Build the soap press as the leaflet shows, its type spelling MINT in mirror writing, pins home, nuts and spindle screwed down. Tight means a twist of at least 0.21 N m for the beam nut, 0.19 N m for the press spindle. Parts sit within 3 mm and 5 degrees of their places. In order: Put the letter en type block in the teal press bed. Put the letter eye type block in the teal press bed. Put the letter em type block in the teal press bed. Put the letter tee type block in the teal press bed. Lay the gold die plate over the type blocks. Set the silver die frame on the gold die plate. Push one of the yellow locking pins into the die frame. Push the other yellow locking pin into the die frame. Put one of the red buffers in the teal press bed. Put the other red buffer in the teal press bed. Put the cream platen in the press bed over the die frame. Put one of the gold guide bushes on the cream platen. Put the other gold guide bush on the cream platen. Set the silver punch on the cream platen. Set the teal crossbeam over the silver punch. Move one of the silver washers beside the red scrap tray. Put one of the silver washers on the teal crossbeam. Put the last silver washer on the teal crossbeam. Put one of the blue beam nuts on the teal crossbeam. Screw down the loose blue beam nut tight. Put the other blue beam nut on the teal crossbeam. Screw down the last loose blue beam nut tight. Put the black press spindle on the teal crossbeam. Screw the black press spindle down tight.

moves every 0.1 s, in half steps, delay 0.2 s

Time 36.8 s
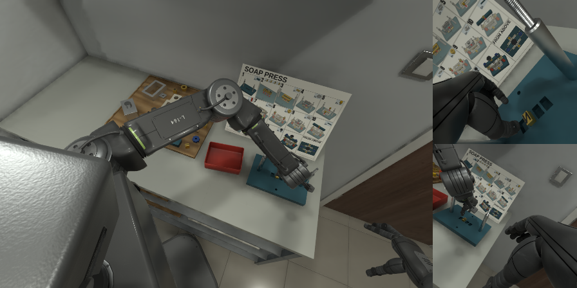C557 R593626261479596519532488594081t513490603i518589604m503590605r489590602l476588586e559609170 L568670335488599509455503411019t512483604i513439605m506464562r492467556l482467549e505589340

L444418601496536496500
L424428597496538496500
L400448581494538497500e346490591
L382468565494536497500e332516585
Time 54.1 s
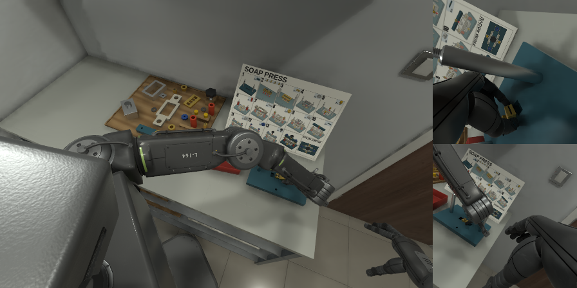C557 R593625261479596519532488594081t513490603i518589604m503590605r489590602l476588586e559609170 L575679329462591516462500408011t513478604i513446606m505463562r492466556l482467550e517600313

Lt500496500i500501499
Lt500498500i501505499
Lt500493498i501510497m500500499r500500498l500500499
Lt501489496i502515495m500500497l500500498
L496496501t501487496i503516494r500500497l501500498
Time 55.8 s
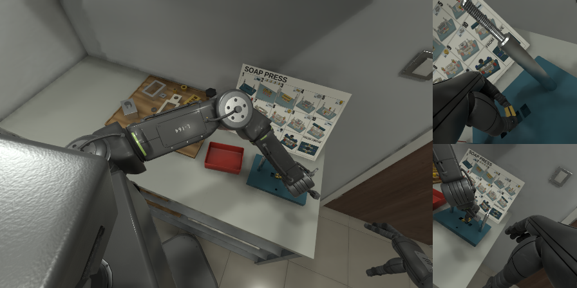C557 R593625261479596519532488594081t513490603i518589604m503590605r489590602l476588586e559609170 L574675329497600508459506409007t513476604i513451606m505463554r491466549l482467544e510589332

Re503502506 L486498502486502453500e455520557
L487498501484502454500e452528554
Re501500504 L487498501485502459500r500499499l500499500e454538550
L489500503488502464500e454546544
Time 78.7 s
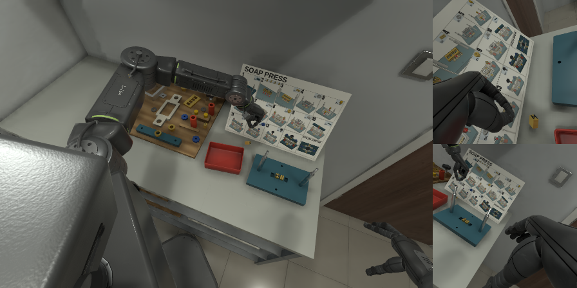C557 R593625261479596519532488594081t513490603i518589604m503590605r489590602l476588586e559609171 L545653371495599487408490463000t513466602i514457603m506462553r491465547l482465543e449591372

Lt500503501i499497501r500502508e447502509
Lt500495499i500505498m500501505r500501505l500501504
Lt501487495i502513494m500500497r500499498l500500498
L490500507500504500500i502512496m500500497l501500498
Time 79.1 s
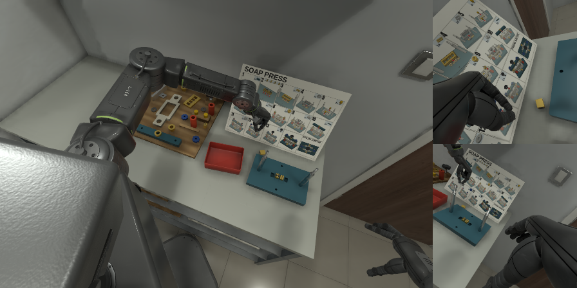C557 R594626261479596519532488594081t513490603i518589604m503590605r489590602l476588586e559609170 L546653370495599487409490460000t513468604i514455604m506463561r491466554l482467549e454591371

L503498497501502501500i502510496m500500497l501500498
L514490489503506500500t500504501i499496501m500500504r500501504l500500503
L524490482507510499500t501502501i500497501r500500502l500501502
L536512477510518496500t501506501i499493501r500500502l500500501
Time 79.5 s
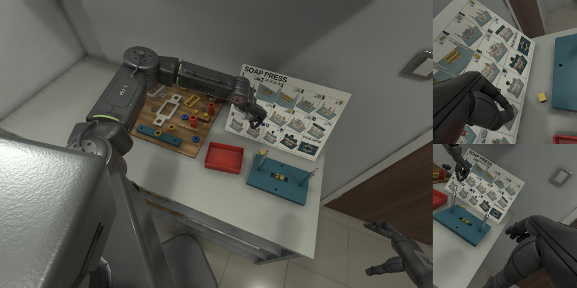C557 R593625261479596519532488594081t513490603i518589604m503590605r489590602l476588586e559609171 L545653371495599488407491464000t512465603i515458604m506463558r492466552l483467547e451591371

L547546474513526493500t501511501i499488501r500500501l500500501
L552584473513536493500t500514501i499485501
L550606471513540493500i499489500
L540610476510538493500
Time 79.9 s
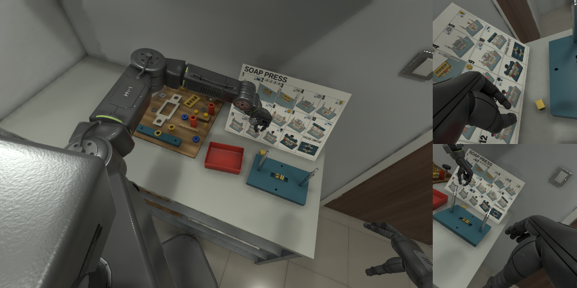C557 R593625261480596519532488594081t513490603i518589604m503590605r489590602l476588586e559609170 L550656368496600493404494473006t513474604i513447605m506463562r492466555l482467549e456591371

L527598479509534495500e547546483
L516576485506524494500e536536485
L507554490504516496500e523524489
L502532496
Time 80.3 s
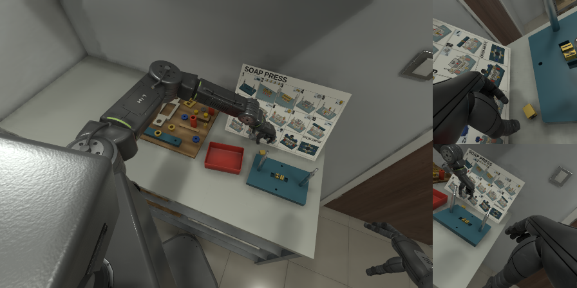C557 R593625261479596519532488594081t513490603i518589604m503590605r489590602l476588586e559609170 L557672365498600499400497492018t513482605i513439605m506463562r492466555l482467550e464599368

hold
L499506499501502499500
hold
L499498499
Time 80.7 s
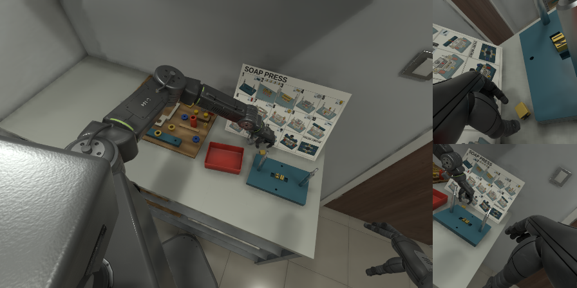C557 R593625261479596519532488594081t513490603i518589604m503590605r489590602l476588586e559610170 L558678364499600500400499497018t513482605i513439605m506463562r492466555l482467550e467602367

hold
L499500496
L502508490499496499500
L503518483499494499500
L502526484
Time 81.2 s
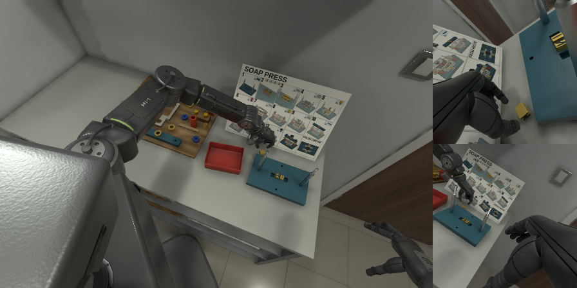C557 R593625261479596519532488594081t513490603i518589604m503590605r489590602l476588586e559610170 L558678364499600501400499498018t513482605i513439605m506463562r492466555l482467550e467602367

L499530490
L497530497
L497526500t500495500i500503500
L497518500t500494500i500504500
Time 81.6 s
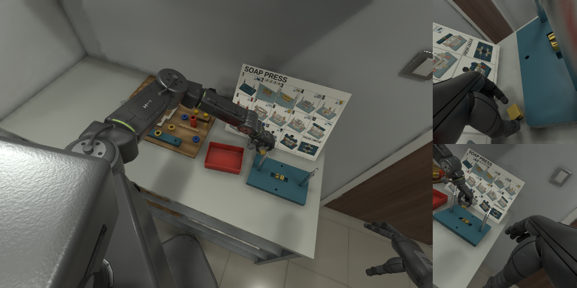C557 R593625261479596519532488594081t513490603i518589604m503590605r489590602l476588586e559610170 L559682362500600500400500495018t513482605i513439605m506463562r492466555l482467550e468604366

Lt500494500i500504500
Lt500495500i500504500
Lt500495500i500504500
Lt500494499i500505500
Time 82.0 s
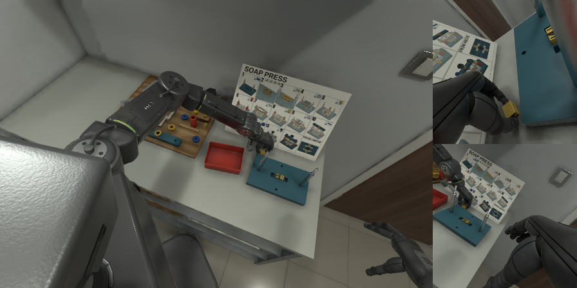C557 R593625261479596519532488594081t513490603i518589604m503590605r489590602l476588586e559610170 L558685362500600500400500495012t513477605i513443605m506463562r492466555l482467550e469606366

Lt500496499i500502500
Lt501491497i501506498m500500499r500500499l500500499
Lt501487496i501510497m500500497r500500497l501500498
Lt502486496i502511496
Lt501487496m500500497l501500498
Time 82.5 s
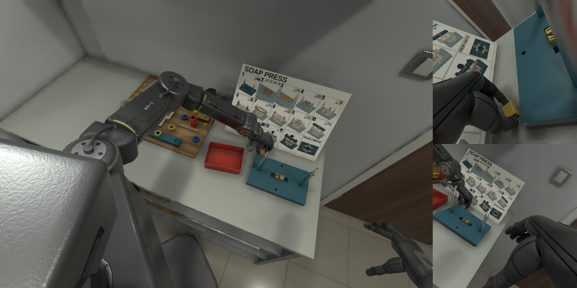C557 R593625261479596519532488594081t513490603i518589604m503590605r489590602l476588586e559610171 L558685362500600500400500495009t512476605i513445606m506463562r492466555l482467550e469606366

L496496498m500500497r500500498l501500498
L496478498i501512497r500500498
L490458496501502499500t501488497i501512497m500500497r500500498l500500498
L476438484500508497500
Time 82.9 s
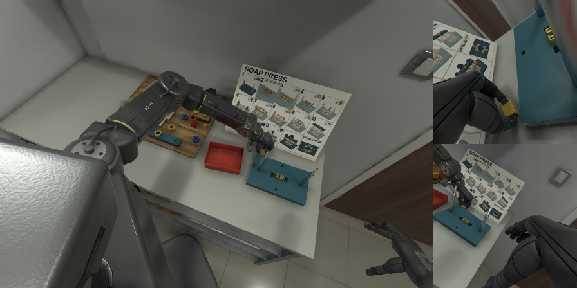C557 R593625261479596519532488594081t513490603i518589604m503590605r489590602l476588586e559610171 L558685362500600500400500495008t512474604i513445605m506463558r492466552l483467547e469606366

L454432469499514499500m500500498r500500498l500500498e453462520
L428434453499514499500m500500498r500500498l500499498e429458524
L407446434499512499500
L396462420
